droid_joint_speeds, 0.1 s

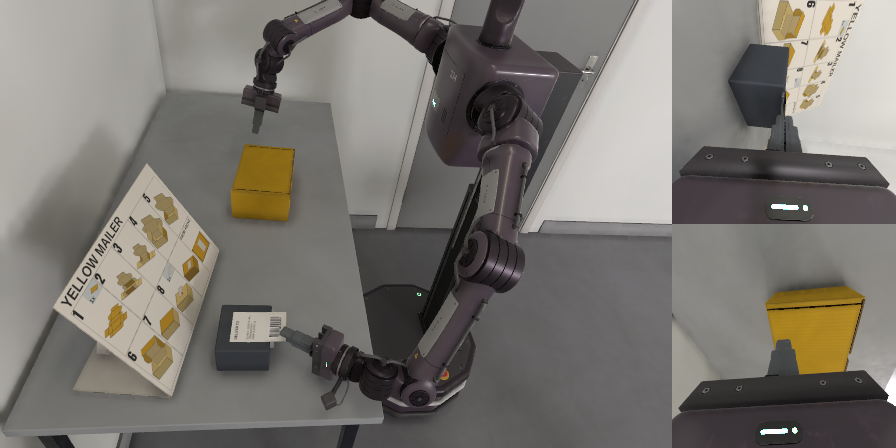R joints 109 40 -125 82 -55 17 50, 607 -240 181, 18 15 -97, -98 10 -17, 0. L joints 36 61 -111 50 76 26 15, 510 444 79, 85 -52 -5, 4 -3 100, 0. Torso joints 775. Base. Camera 538 991 855, -14 -75 -64, -99 9 11

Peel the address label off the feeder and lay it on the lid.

[-0.01, -0.04, 0.02, -0.01, -0.01, -0.01, 0.04, 1.00, 0.05, 0.19, -0.08, 0.26, -0.01, -0.05, -0.13, 1.00, 0.001, 0.000, 0.000, 0.00]
